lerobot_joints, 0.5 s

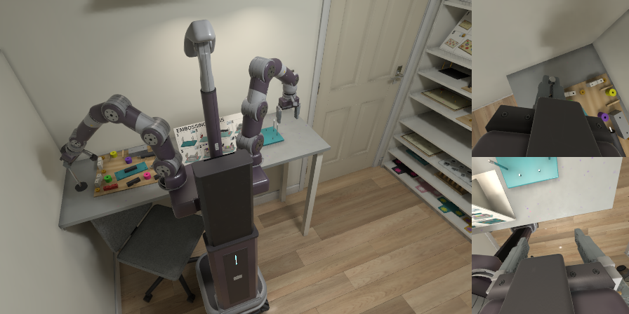R joints 59 14 -6 120 0 53 -59, 230 -470 252, 0 0 -100, 0 -100 0, 94. L joints 61 6 35 90 11 10 -13, 318 636 237, 34 54 -77, 85 -53 0, 9. Torso joints 820. Base. Camera -912 182 1094, 73 -22 -65, -33 -94 -5
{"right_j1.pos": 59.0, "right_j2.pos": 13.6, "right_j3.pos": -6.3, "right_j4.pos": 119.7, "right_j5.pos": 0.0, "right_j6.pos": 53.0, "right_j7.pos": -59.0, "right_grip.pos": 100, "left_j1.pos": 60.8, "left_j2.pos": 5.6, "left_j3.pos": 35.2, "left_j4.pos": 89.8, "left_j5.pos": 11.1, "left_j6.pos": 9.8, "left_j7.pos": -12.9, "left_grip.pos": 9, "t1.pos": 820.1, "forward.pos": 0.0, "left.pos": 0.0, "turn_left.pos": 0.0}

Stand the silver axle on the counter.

{"right_j1.pos": 58.9, "right_j2.pos": 13.6, "right_j3.pos": -6.3, "right_j4.pos": 119.7, "right_j5.pos": -0.1, "right_j6.pos": 53.0, "right_j7.pos": -58.9, "right_grip.pos": 100, "left_j1.pos": 66.9, "left_j2.pos": 5.8, "left_j3.pos": 44.0, "left_j4.pos": 85.0, "left_j5.pos": 20.4, "left_j6.pos": 5.4, "left_j7.pos": -22.5, "left_grip.pos": 0, "t1.pos": 820.1, "forward.pos": -0.1, "left.pos": -0.1, "turn_left.pos": 0.0}
